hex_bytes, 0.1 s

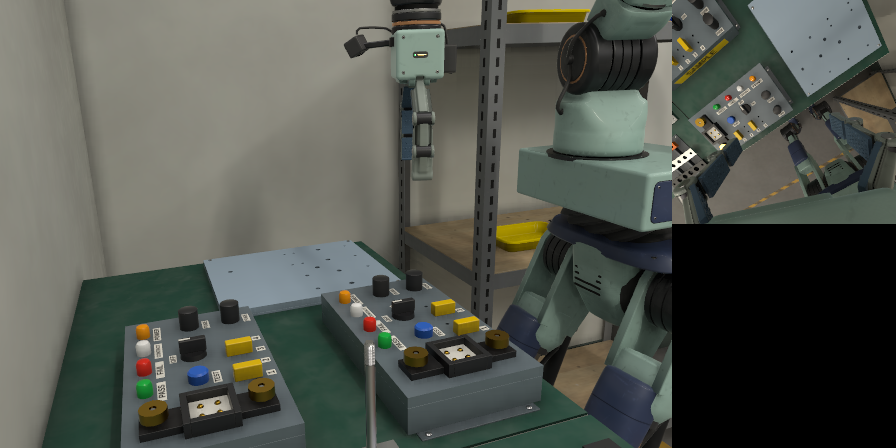R 105 146 770, 0 100 0, 2 0 100, 138. Base. Camera 348, -1 28 96, 100 3 0

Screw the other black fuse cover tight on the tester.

done
